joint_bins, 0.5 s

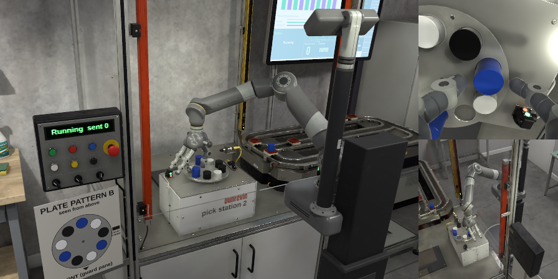R joints -1 53 54 83 -67 79 -65, 588 348 1038, 0 0 -100, -22 98 0, 55, tips 0 -40 176, 30 125 157, 0 38 178, -30 122 159. Torso joints 839. Base. Camera -949 1052 1833, 83 -42 -36, -44 -90 3

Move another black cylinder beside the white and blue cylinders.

135 118 131 131 133 133 131 93 128 128 128 128 128 128 128 128 128 128 128 128 127 128 128 128
